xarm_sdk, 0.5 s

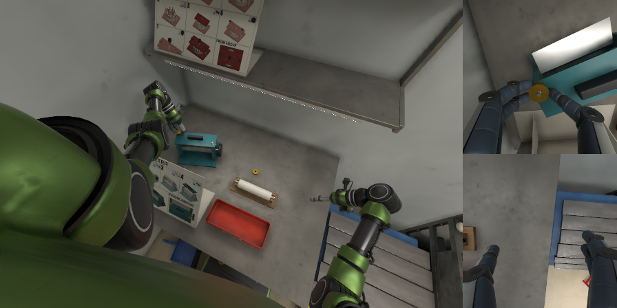R 518 -238 1003, 17 0 -98, 17 -98 3, 126, tips 0 -75 146, 12 74 147, -12 74 147. L 557 563 1021, 0 -1 -100, -18 -98 1, 25, tips 0 22 145, 12 -21 147, -12 -21 146. Base. Head 26 57. Camera 98 32 1808, 48 23 -84, 44 -90 0
right.set_servo_cartesian([517.7, -238.4, 1003.4, 178.2, -9.9, 10.2])
right.set_gripper_position(850)
right.move_thumb(0.0, -74.9, 145.6)
right.move_index(11.5, 73.6, 146.7)
right.move_middle(-11.5, 73.6, 146.7)
left.set_servo_cartesian([556.6, 562.5, 1021.0, 179.7, -0.1, -10.2])
left.set_gripper_position(171)
left.move_thumb(0.0, 21.7, 145.3)
left.move_index(11.5, -20.8, 147.0)
left.move_middle(-11.5, -20.7, 146.3)
base.move(0.0, 0.0, 0.0)
head.move(25.8, 57.2)

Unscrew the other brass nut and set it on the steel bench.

right.set_servo_cartesian([517.6, -238.8, 1003.4, 178.3, -9.9, 10.1])
left.set_servo_cartesian([556.7, 562.1, 1020.8, 179.6, 0.0, -8.7])
left.set_gripper_position(41)
left.move_thumb(0.0, -3.8, 133.8)
left.move_index(11.5, 0.6, 138.8)
left.move_middle(-11.5, -0.4, 138.6)
base.move(0.1, 0.0, 0.0)
head.move(25.6, 57.2)
